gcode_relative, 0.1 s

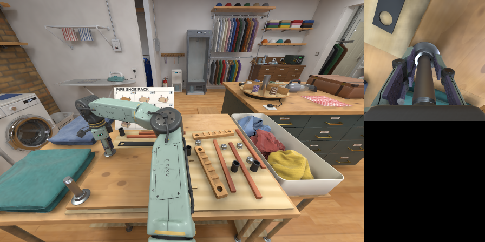R 792 189 61, 0 0 -100, -98 -20 0, 32. Base. Camera 241 -28 510, 81 -26 -52, -31 -95 0

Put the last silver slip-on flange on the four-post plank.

G91 G1 X0.0 Y0.0 Z0.0 A0.0 B0.0 C0.0 S54.1
